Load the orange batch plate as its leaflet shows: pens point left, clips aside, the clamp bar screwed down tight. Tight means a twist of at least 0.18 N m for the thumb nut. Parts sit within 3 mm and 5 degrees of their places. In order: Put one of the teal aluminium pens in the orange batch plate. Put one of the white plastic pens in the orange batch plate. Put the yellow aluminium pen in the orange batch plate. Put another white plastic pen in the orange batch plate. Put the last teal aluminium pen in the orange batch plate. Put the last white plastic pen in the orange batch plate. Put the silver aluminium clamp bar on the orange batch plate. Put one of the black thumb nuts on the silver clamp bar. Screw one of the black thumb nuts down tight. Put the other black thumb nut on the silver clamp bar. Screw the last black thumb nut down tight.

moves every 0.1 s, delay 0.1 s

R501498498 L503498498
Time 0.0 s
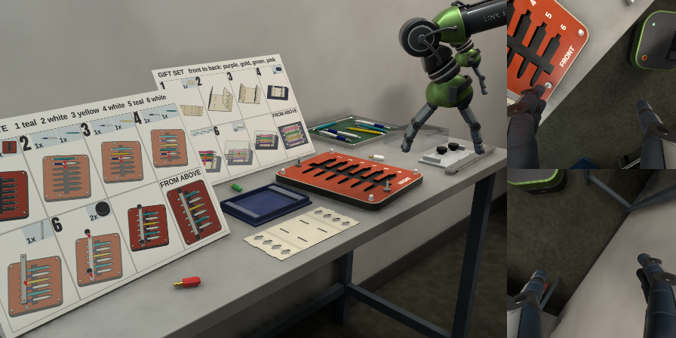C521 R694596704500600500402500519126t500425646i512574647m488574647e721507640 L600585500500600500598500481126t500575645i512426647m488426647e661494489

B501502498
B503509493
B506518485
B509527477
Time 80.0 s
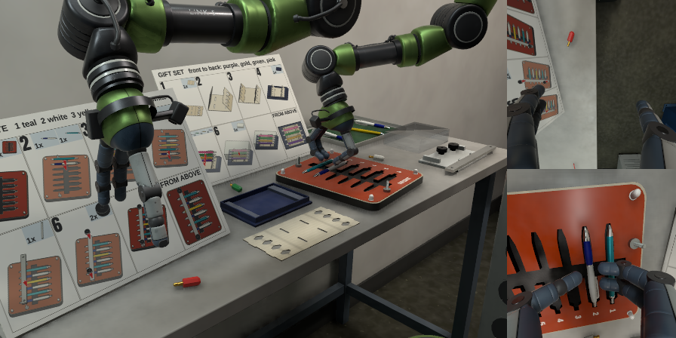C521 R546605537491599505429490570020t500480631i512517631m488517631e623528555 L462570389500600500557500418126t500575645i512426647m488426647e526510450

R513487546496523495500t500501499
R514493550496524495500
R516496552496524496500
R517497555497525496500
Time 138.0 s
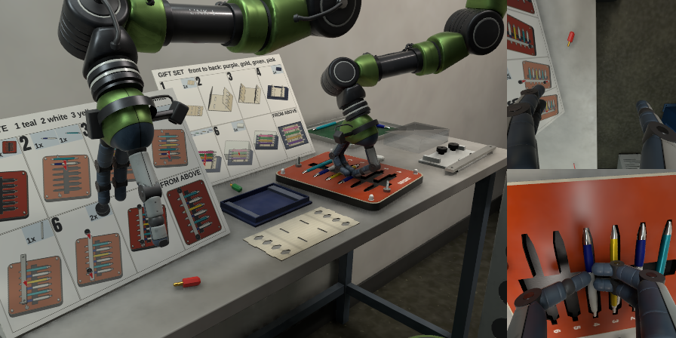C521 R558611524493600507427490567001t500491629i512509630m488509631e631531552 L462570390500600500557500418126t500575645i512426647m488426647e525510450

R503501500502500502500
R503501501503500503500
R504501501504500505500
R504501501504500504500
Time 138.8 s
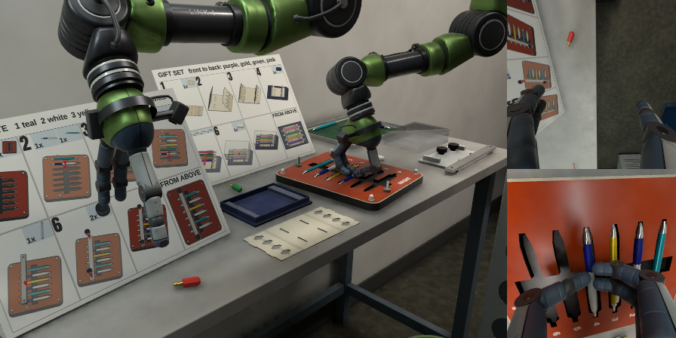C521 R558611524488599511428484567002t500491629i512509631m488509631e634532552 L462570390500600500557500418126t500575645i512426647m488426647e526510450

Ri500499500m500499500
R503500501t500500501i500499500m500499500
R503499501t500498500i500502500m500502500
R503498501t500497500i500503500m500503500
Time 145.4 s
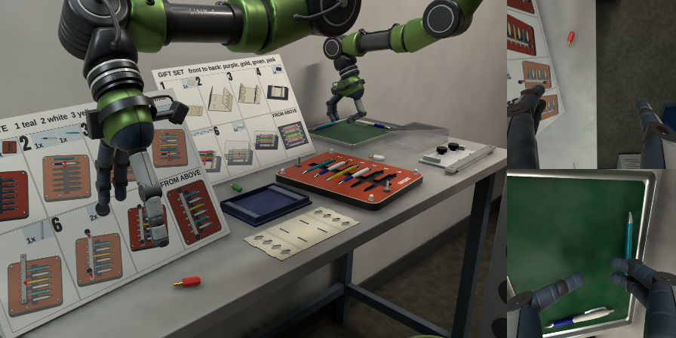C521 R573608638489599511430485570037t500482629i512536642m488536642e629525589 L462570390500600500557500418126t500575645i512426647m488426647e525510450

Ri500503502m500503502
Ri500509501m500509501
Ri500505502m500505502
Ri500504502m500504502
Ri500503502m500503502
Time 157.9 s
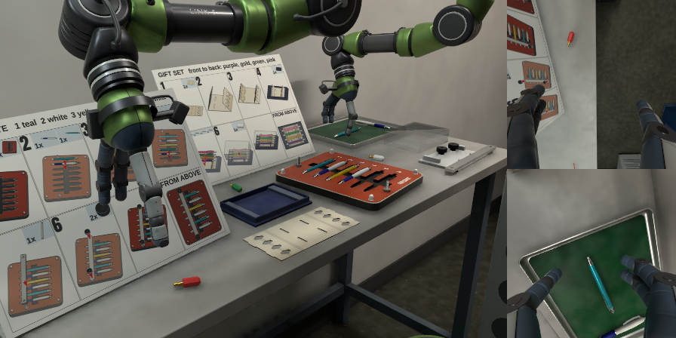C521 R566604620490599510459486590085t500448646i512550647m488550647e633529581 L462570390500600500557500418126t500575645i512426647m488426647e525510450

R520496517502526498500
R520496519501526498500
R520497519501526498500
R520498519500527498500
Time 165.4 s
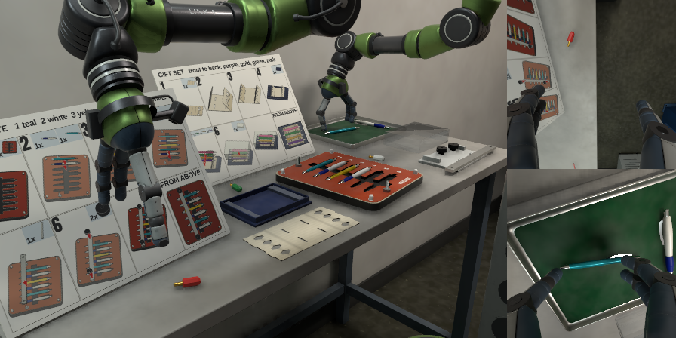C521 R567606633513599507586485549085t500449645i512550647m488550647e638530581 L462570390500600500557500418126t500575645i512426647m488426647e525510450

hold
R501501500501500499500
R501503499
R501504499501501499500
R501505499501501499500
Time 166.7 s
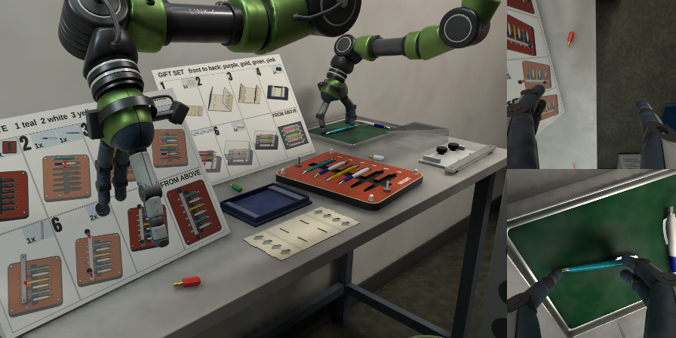C521 R567609633514599508586484548085t500448645i512550647m488550647e638530581 L462570390500600500557500418126t500575645i512426647m488426647e525510450

hold
hold
hold
R501500499500503499500
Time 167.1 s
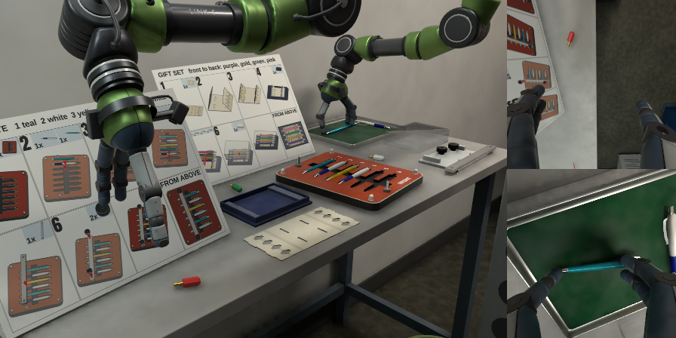C521 R567609633514599508586484548085t500448645i512550647m488550647e638530581 L462570390500600500557500418126t500575645i512426647m488426647e525510450

R501500498500506499500
R502500496500512499500
R504500495501517499500
R504500493501521499500
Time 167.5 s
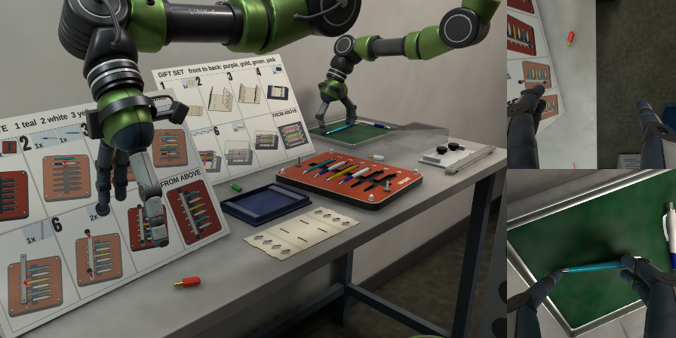C521 R567609633516599507588483543085t500448645i512550647m488550647e638530581 L462570390500600500557500418126t500575645i512426647m488426647e525510450

R505501492500524499500
R505501491500525500500
R505500491500525500500
R506500491500525500500
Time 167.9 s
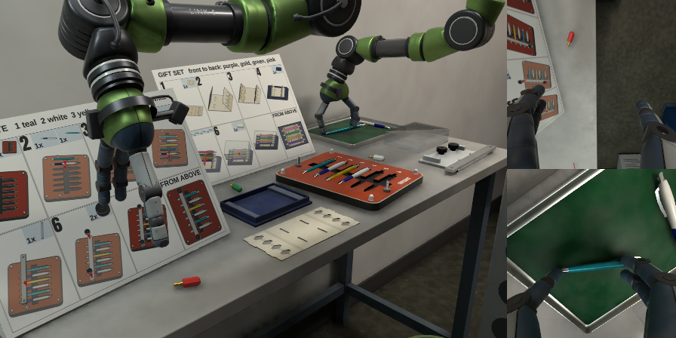C521 R568609630518598504596482521085t500448645i512550647m488550647e640532578 L462570390500600500557500418126t500575645i512426647m488426647e525510450

R506500492500526500500
R507500491500526500500
R507499491500525500500
R509499491500522500500
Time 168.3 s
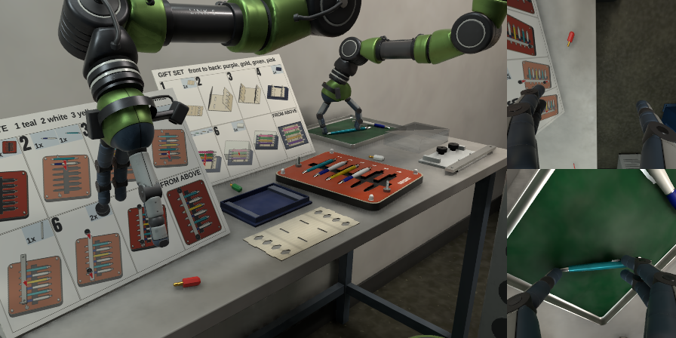C521 R570609627518598498598482494085t500448645i512550646m488550647e643533574 L462570390500600500557500418126t500575645i512426647m488426647e525510450

R511499492500520500500
R513500492500517500500
R514501492500514500500
R515500492501510500500
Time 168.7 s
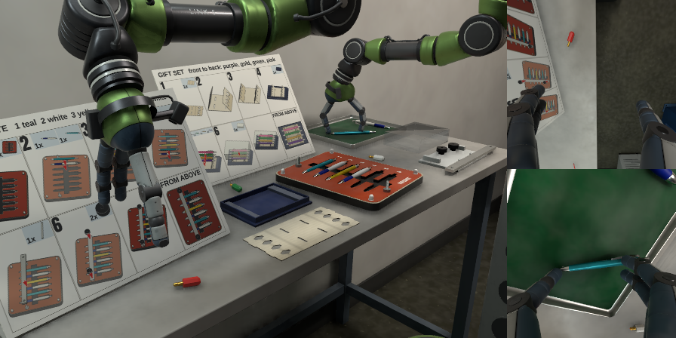C521 R572609625517598494594482472085t500448645i512550647m488550647e647534571 L462570390500600500557500418126t500575645i512426647m488426647e525510450

R516499492501507500500
R515499492500505500500
R514499493
R511500494500502500500
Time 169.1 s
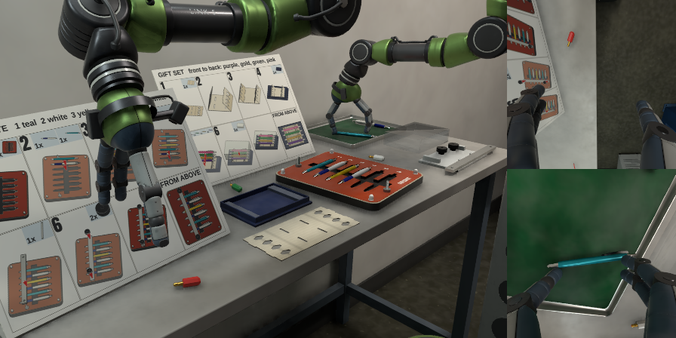C521 R577609622517598493591482463085t500448645i512550647m488550647e651535568 L462570390500600500557500418126t500575645i512426647m488426647e525510450

R509500496
hold
hold
hold
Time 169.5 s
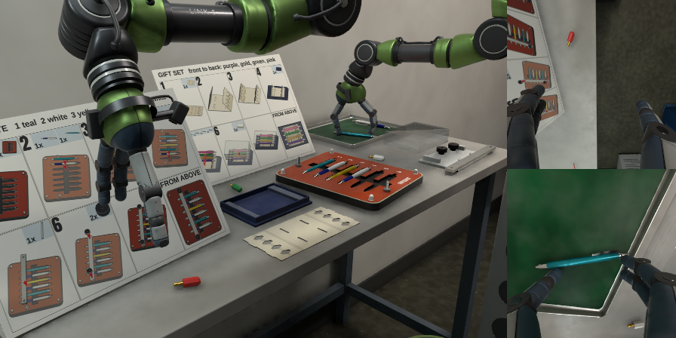C521 R579609620516598493590482461085t500448645i512550647m488550647e654536566 L462570390500600500557500418126t500575645i512426647m488426647e525510450

hold
R501495500
R501491501
R498488504
R496488507
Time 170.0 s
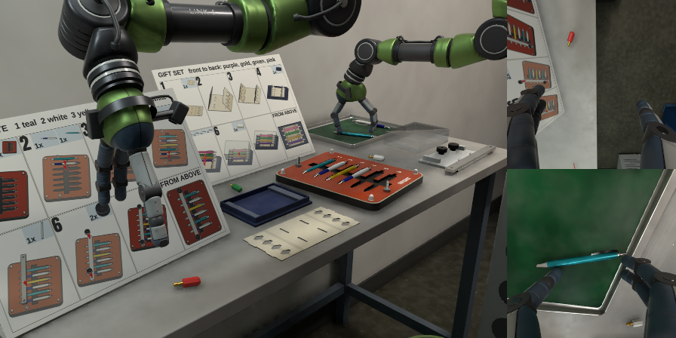C521 R579608621517598493590482461085t500448645i512550647m488550647e654536566 L462570390500600500557500418126t500575645i512426647m488426647e525510450

R492492512500501501500
R489496515500501502500
R489501514
R491503511501500502500
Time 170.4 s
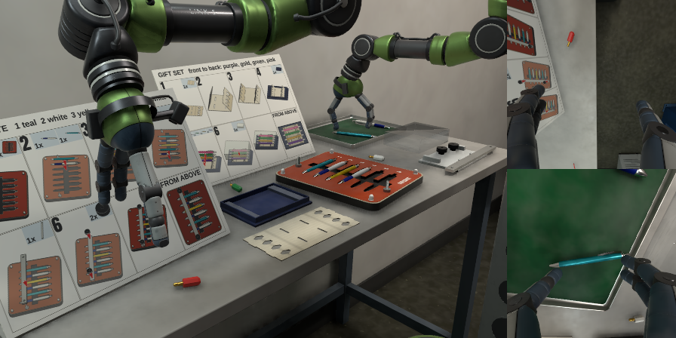C521 R577605624516599493590483460085t500448645i512550646m488550647e652535568 L462570390500600500557500418126t500575645i512426647m488426647e525510450

R495503507
hold
hold
hold
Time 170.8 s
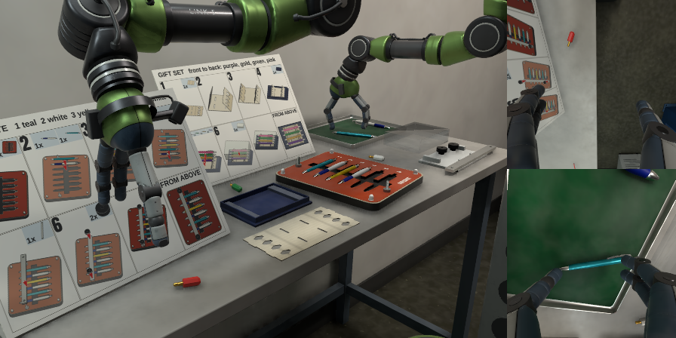C521 R575606626514599494590484460085t500448645i512550647m488550647e649535570 L462570390500600500557500418126t500575645i512426647m488426647e525510450

hold
hold
R500501499
R500503499499501500500
R500504499
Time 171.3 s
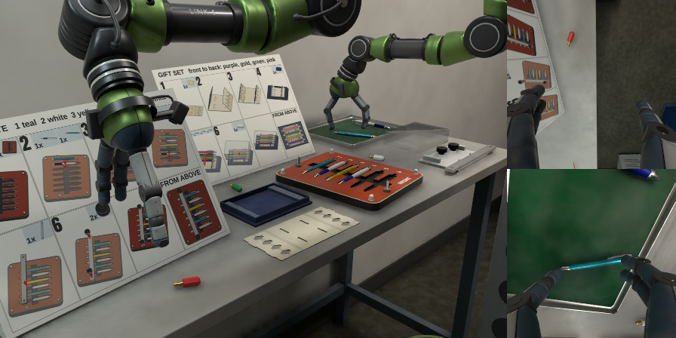C521 R574607626514599494590484460085t500448645i512550647m488550647e649535570 L462570390500600500557500418126t500575645i512426647m488426647e525510450

R501505499
R501504500
R501504500
R501503501
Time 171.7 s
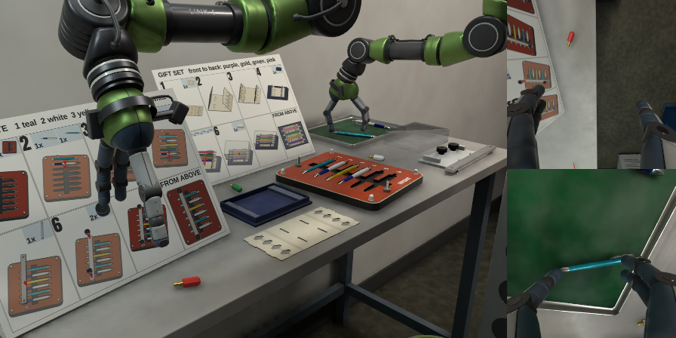C521 R574608626514599493590484460085t500448645i512550647m488550647e649535570 L462570390500600500557500418126t500575645i512426647m488426647e525510450

R501503500
hold
hold
hold
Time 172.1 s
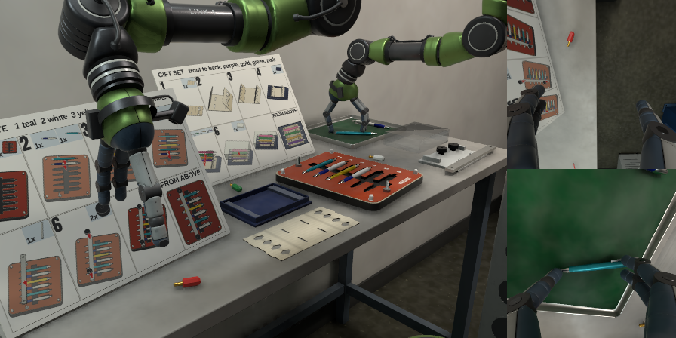C521 R574609626514599493590484460085t500448645i512550646m488550647e648535570 L462570390500600500557500418126t500575645i512426647m488426647e525510450

hold
R502500499500500499500
R502500499500501499500
R501501499
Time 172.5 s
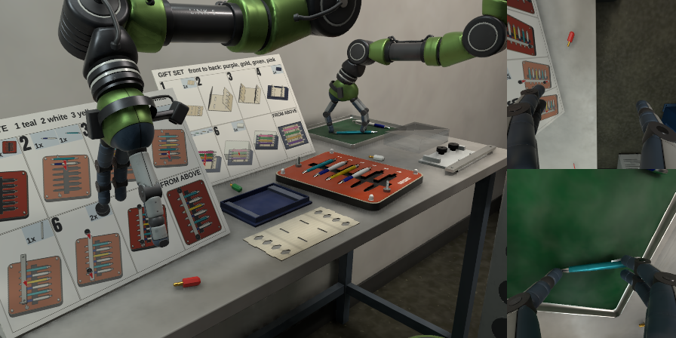C521 R574609626515599493590484460085t500448645i512550646m488550647e648535570 L462570390500600500557500418126t500575645i512426647m488426647e525510450

hold
R501501500
hold
hold
R503501499499500499500
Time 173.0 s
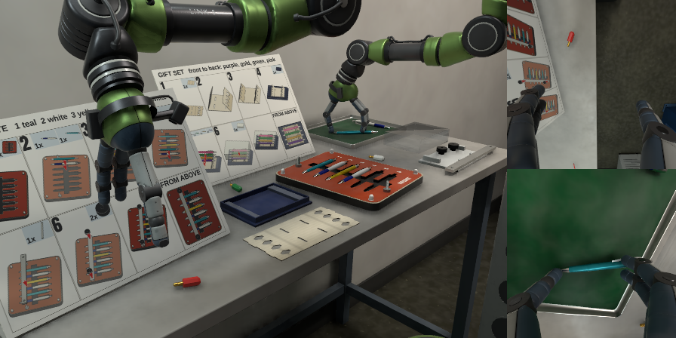C521 R574609626515599493590483459085t500448645i512550646m488550647e648535570 L462570390500600500557500418126t500575645i512426647m488426647e525510450

R505501498
R507501497
R509501496
R511501496
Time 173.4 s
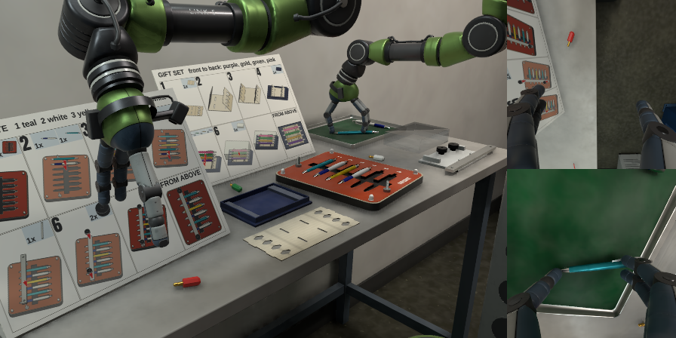C521 R575609626516598492589483459085t500448645i512550646m488550647e648535570 L462570390500600500557500418126t500575645i512426647m488426647e525510450

R512500495
R513500495
R513499494t500502500
R512499495
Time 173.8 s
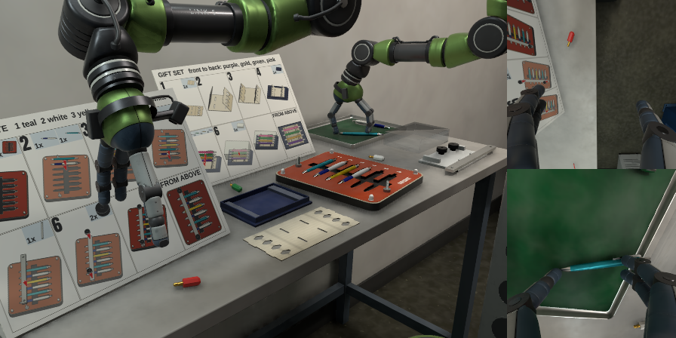C521 R578609624515598492589483459086t500448645i512550646m488550647e651535568 L462570390500600500557500418126t500575645i512426647m488426647e525510450

R510499495
R509500497
R507500498t500499500
R505500499
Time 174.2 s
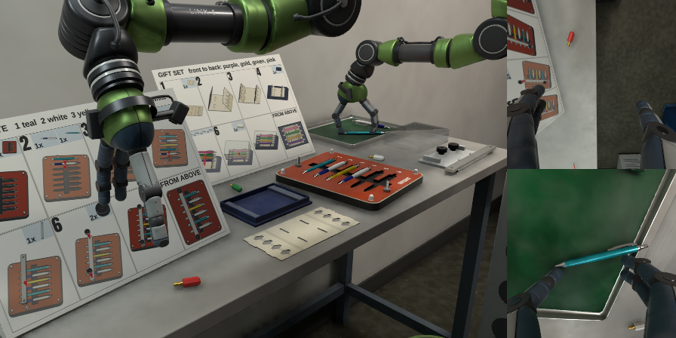C521 R581609623516598492589482459084t500449645i512550646m488550647e654536566 L462570390500600500557500418126t500575645i512426647m488426647e525510450

hold
hold
R502500500
hold
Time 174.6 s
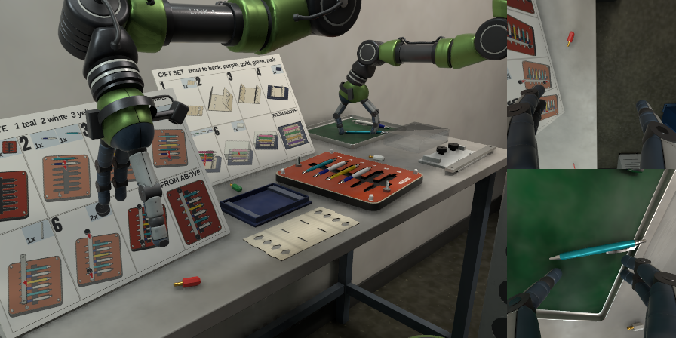C521 R582609622516598492589482459085t500448645i512550646m488550647e654536566 L462570390500600500557500418126t500575645i512426647m488426647e525510450

hold
hold
Rt500501501
hold
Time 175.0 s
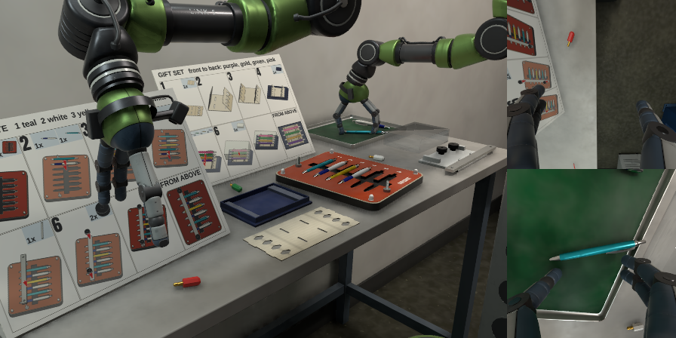C521 R582609622516598492589482459085t500448645i512550646m488550647e654536566 L462570390500600500557500418126t500575645i512426647m488426647e525510450

hold
hold
Rt500501500
hold
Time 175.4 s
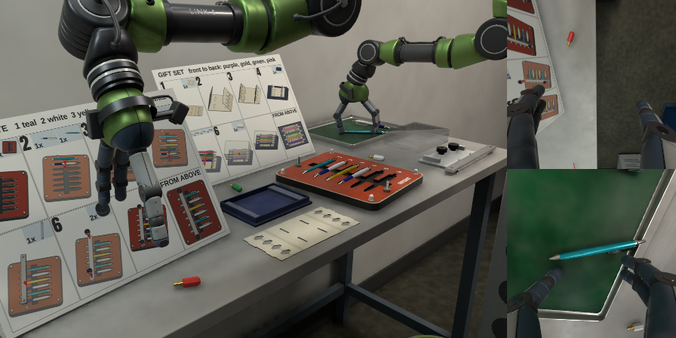C521 R582609622516598492589483459085t500448646i512550646m488550647e654536566 L462570390500600500557500418126t500575645i512426647m488426647e525510450

hold
R502498500
R502494501
R501488501
R501483501500499500500
R502486502499493501500
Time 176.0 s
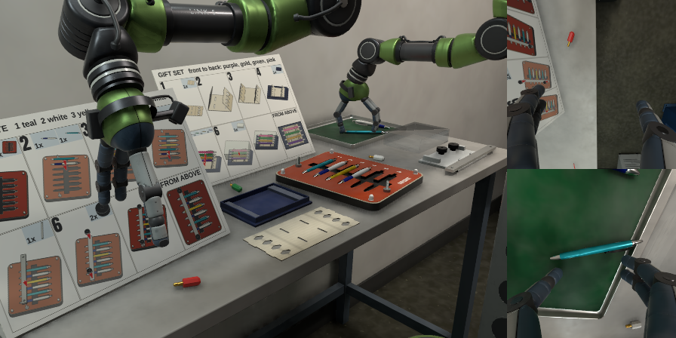C521 R582607623516598492589482459084t500449646i512550646m488550647e655536566 L462570390500600500557500418126t500575645i512426647m488426647e525510450

R505491502498485501500
R506495504498479502500
R506496505498476503500t500499500
R505497506499475504500
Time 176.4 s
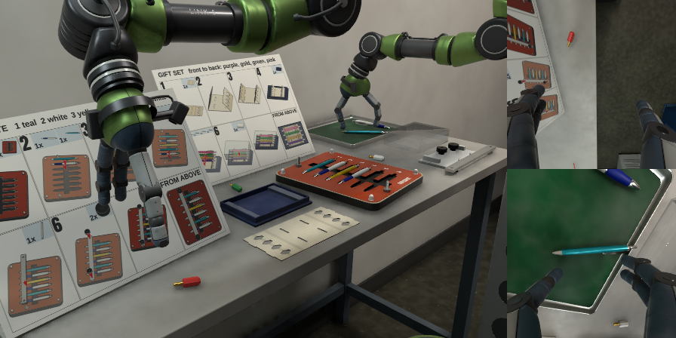C521 R583604623516598493595483473084t500449646i512550646m488550647e655536566 L462570390500600500557500418126t500575645i512426647m488426647e525510450

R504497507500475505500
R505496508501475504500
R506496510501475503500
R508496511502475502500
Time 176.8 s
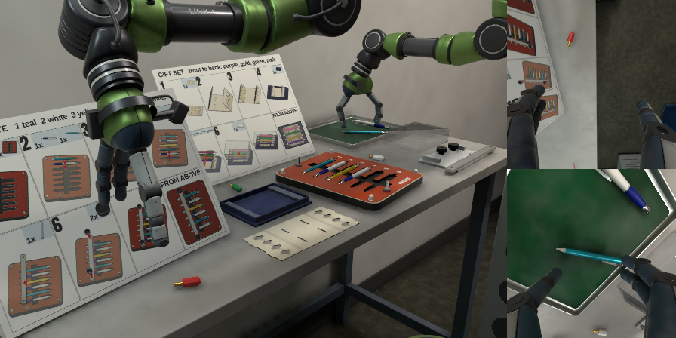C521 R584604626513599497599487499085t500448646i512550646m488550647e655536566 L462570390500600500557500418126t500575645i512426647m488426647e525510450

R509497512502475501500
R509498512502475500500
R509500513501475499500
R508501513499475499500
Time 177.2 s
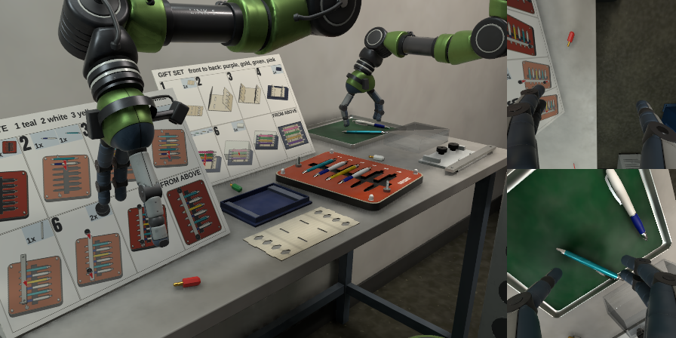C521 R586603629512599502596487526085t500448646i512550646m488550647e654535568 L462570390500600500557500418126t500575645i512426647m488426647e525510450

R507502512497475499500
R506501511496475499500
R505501509496475499500
R504501509495475500500
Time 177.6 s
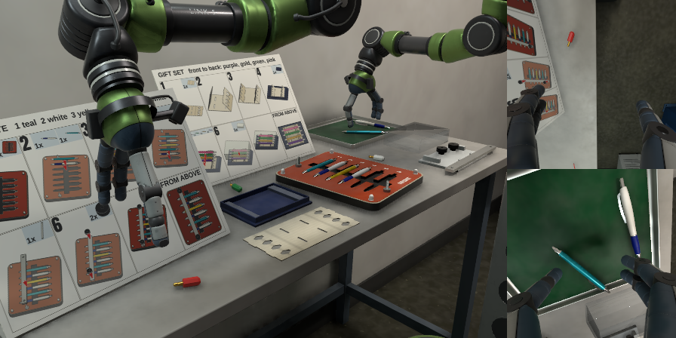C521 R588603633513599504585487551085t500448646i512550646m488550647e651535573 L462570390500600500557500418126t500575645i512426647m488426647e525510450

R503501508495475501500
R502500508496475501500
R501500508497475502500
R503501509497475501500
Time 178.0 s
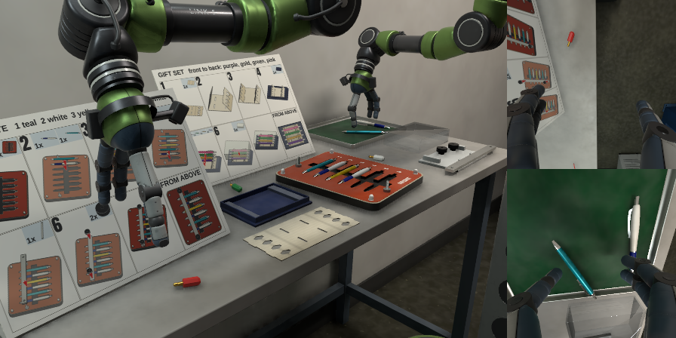C521 R589604636511599502568491572085t500448646i512550646m488550647e647533579 L462570390500600500557500418126t500575645i512426647m488426647e525510450

R504502510498475501500
R506503511498475500500
R507502510499476499500
R506501508499483499500
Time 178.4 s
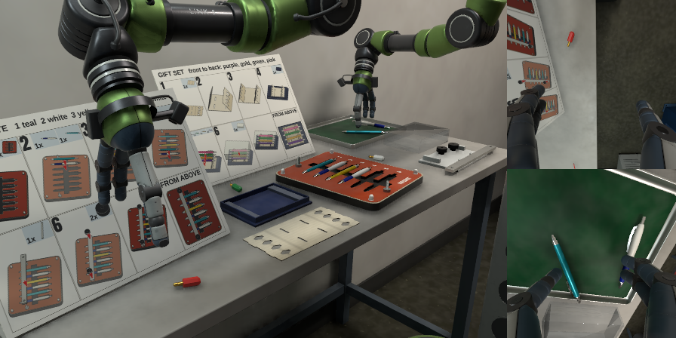C521 R589605639510600503546493588085t500448646i512550646m488550647e644531584 L462570390500600500557500418126t500575645i512426647m488426647e525510450

R504500504499490499500
hold
hold
hold
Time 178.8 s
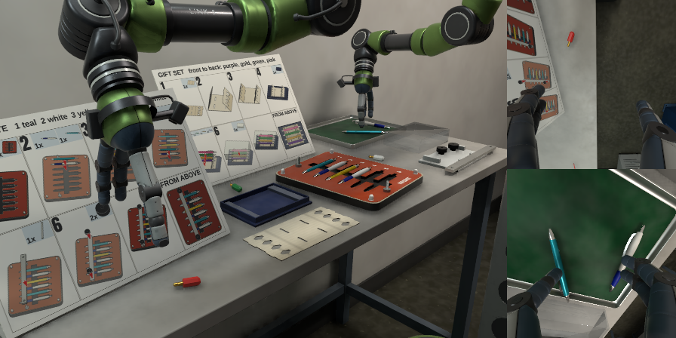C521 R590605640510599503536493593085t500448646i512550646m488550647e642530587 L462570390500600500557500418126t500575645i512426647m488426647e525510450

hold
R502504500
R502507499501499500500
R503509499
R502508499
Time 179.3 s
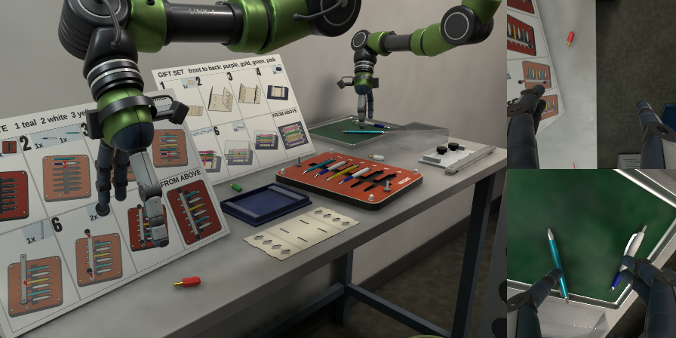C521 R590606640510599504535493593085t500448646i512550646m488550647e641530587 L462570390500600500557500418126t500575645i512426647m488426647e525510450

R501506498
R500503496
R500502495t500501500
R500501495
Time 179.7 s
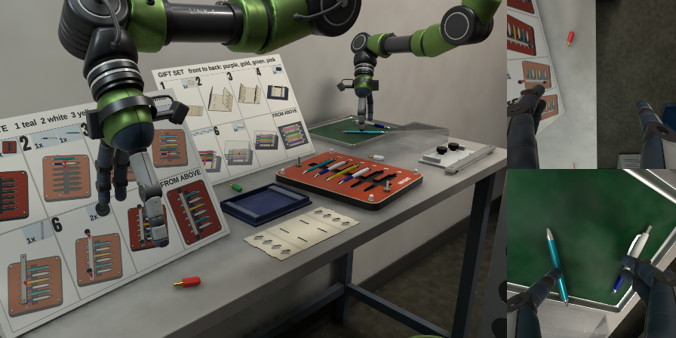C521 R590608640510599504535493594085t500448646i512550646m488550647e641530587 L462570390500600500557500418126t500575645i512426647m488426647e525510450

R499501495
R500501495
R500501494t500500499
R501501495
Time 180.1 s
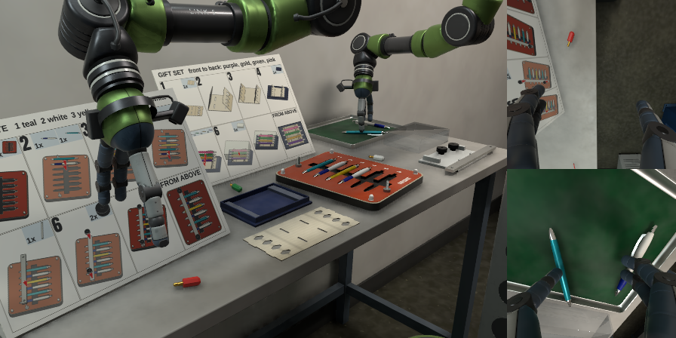C521 R590608638510599504535493594085t500448646i512550646m488550647e641530586 L462570390500600500557500418126t500575645i512426647m488426647e525510450

R501500496
R501498498
R501494500
R502492500t500500501
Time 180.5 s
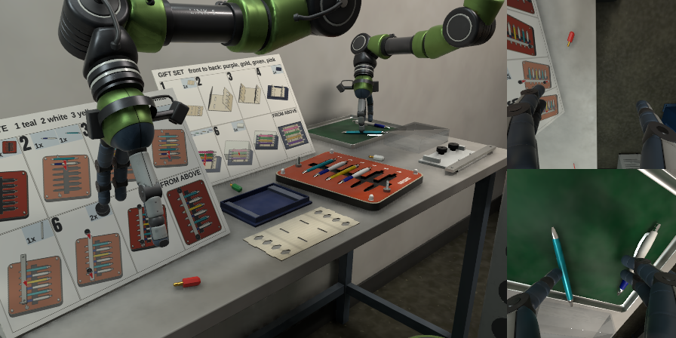C521 R590608637510599504535493594085t500448645i512550646m488550647e642530585 L462570390500600500557500418126t500575645i512426647m488426647e525510450

R502492501
hold
hold
hold
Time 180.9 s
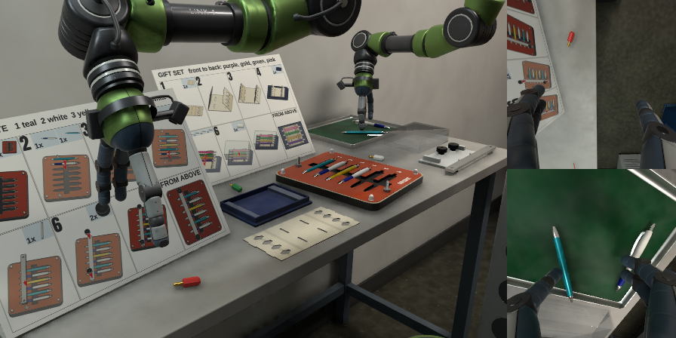C521 R590606637510599504535492594085t500448646i512550646m488550647e642531585 L462570390500600500557500418126t500575645i512426647m488426647e525510450

hold
R502502504500499501500
R502504508499499501500
R502506508
R502506505
R501505500
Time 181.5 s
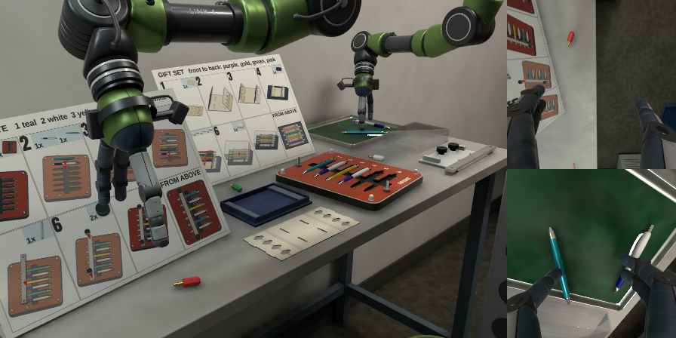C521 R590607639510599504534493594085t500448646i512550646m488550647e642530586 L462570390500600500557500418126t500575645i512426647m488426647e525510450

R500503497
R499502495
R499501494
R499501494
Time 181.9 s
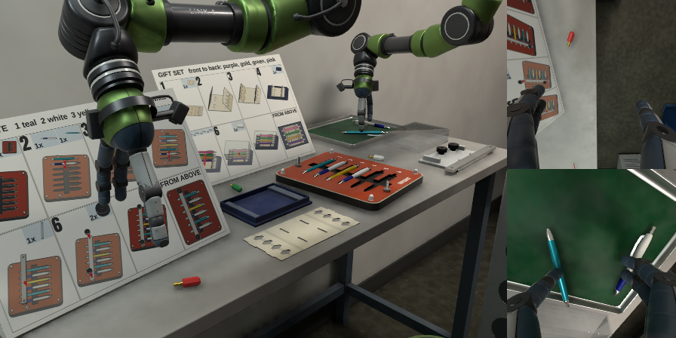C521 R590608639509600503534494594085t500448646i512550646m488550647e641530587 L462570390500600500557500418126t500575645i512426647m488426647e525510450

R499501495
R499501495
R500500495
R500501495
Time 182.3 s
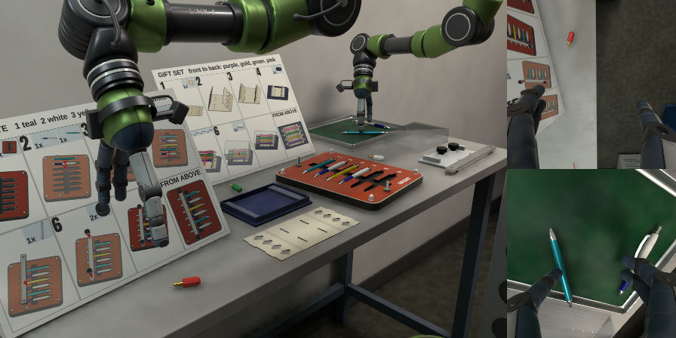C521 R589608637510599503534494594085t500448646i512550646m488550647e641530586 L462570390500600500557500418126t500575645i512426647m488426647e525510450

R500501494
R500499495
R501497497
R502494499
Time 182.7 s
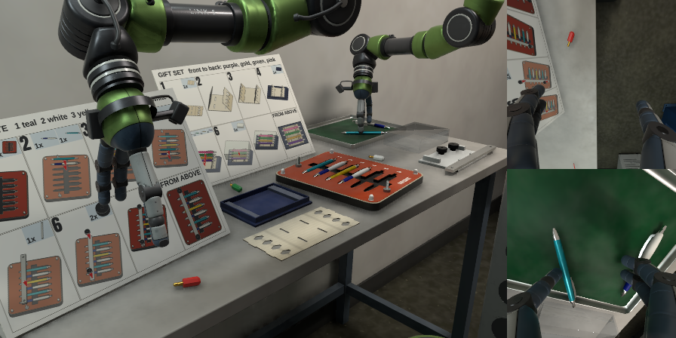C521 R589608635510599503534494594085t500448646i512550646m488550647e642531585 L462570390500600500557500418126t500575645i512426647m488426647e525510450

R502493501
R502493502
hold
hold
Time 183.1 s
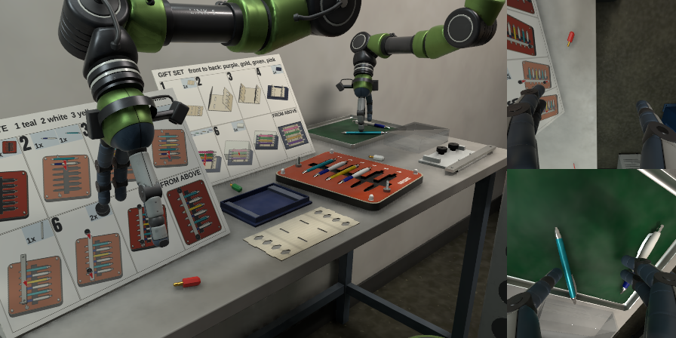C521 R589607635509599503534494594085t500448646i512550646m488550647e642531584 L462570390500600500557500418126t500575645i512426647m488426647e525510450

R501499500
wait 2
R501498498501499500500t500508498i500491497m500492497
R501497495t500511493i500488492m500489492
R499497490502499499500t500512490i500487489m500488489
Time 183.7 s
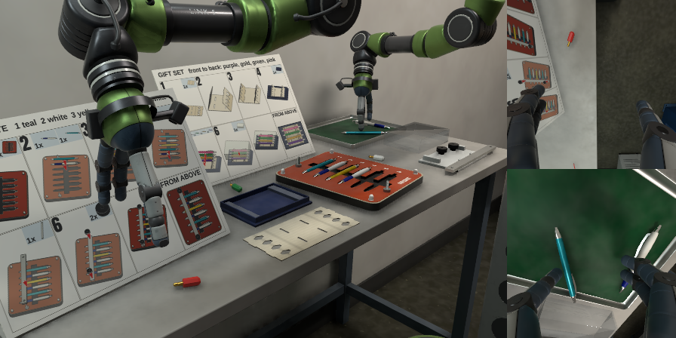C521 R589606635510599504534493594082t500450645i512549646m488548646e642531584 L462570390500600500557500418126t500575645i512426647m488426647e525510450

R497498486502499499500t500513486i500487487m500487487
R496501482502498499500t500512490i500488491m500488491
R496503480503498499500t500511494i500489495m500489495
R496505481t500510497i500491498m500491498
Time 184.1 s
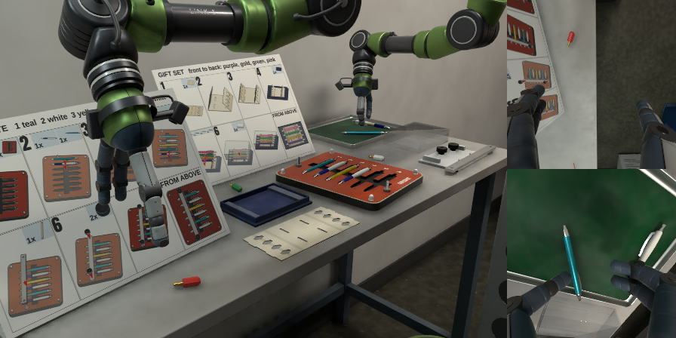C521 R588605632511599506532491594047t500467632i512531632m488531633e643532581 L462570390500600500557500418126t500575645i512426647m488426647e525510450

R496506485502499499500t500511499i500489499m500489499
R498511489502499500500t500506500i500495500m500494500
R501515493501499500500t500505500i500495500m500495500
R502513496t500502499i500499500m500499499
